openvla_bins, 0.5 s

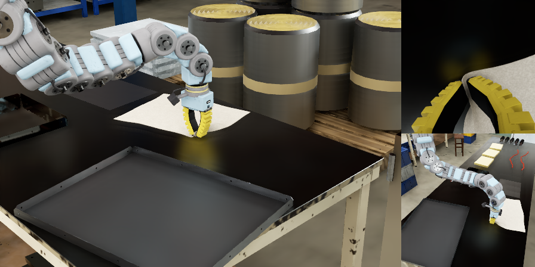R -8 2 1760, 2 91 42, -80 -24 56, 1. Camera 729, -2 -91 -41

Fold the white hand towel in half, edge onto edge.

141 131 92 128 128 128 2
